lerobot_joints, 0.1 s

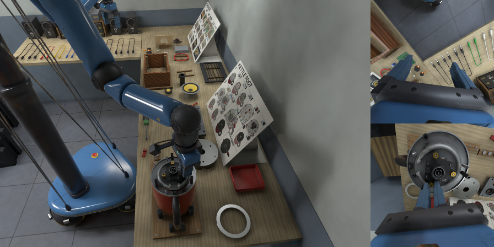R joints 85 28 71 0 -99 -65, 130 -737 219, 0 0 -100, 33 94 0, 13. L joints 12 18 97 0 -114 -3, 521 309 270, 0 0 -100, -16 99 0, 94. Torso joints 827. Base. Camera -160 -1034 841, 49 51 -70, 72 -70 0
{"right_j1.pos": 84.6, "right_j2.pos": 28.3, "right_j3.pos": 70.7, "right_j4.pos": 0.2, "right_j5.pos": -99.2, "right_j6.pos": -65.1, "right_grip.pos": 14, "left_j1.pos": 12.0, "left_j2.pos": 17.7, "left_j3.pos": 96.6, "left_j4.pos": 0.0, "left_j5.pos": -114.4, "left_j6.pos": -2.8, "left_grip.pos": 100, "t1.pos": 826.6, "forward.pos": 0.0, "left.pos": 0.0, "turn_left.pos": 0.0}

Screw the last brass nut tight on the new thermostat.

{"right_j1.pos": 84.2, "right_j2.pos": 27.6, "right_j3.pos": 71.9, "right_j4.pos": 0.1, "right_j5.pos": -99.7, "right_j6.pos": -91.7, "right_grip.pos": 14, "left_j1.pos": 12.0, "left_j2.pos": 17.7, "left_j3.pos": 96.6, "left_j4.pos": 0.0, "left_j5.pos": -114.4, "left_j6.pos": -2.8, "left_grip.pos": 100, "t1.pos": 826.6, "forward.pos": 0.1, "left.pos": 0.0, "turn_left.pos": 0.0}
